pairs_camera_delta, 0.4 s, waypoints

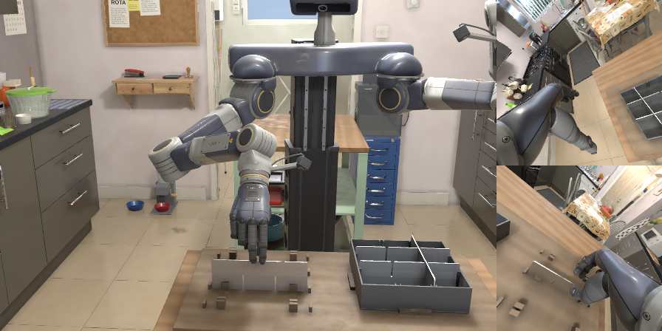R 21 177 1054, 0 98 21, -11 21 -97, 23, tips 15 28 125, 24 66 126, 6 66 126, -10 41 66, -22 39 60. L 518 -80 1015, 1 96 29, -8 -29 95, 96, tips 15 12 123, 21 -106 124, 4 -106 125, -13 -107 122, -28 -104 102. Camera 574, -1 -96 -29

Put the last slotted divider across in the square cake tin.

R: position x=+2 y=+0 z=+0 rotation rx=+0.0 ry=-0.1 rz=+0.0 grip=-1 index index_x=+0 index_y=+0 index_z=+0 middle middle_x=+0 middle_y=+0 middle_z=+0 ring ring_x=+0 ring_y=+0 ring_z=-1 little little_x=+0 little_y=+0 little_z=-1 | L: position x=+0 y=+0 z=+0
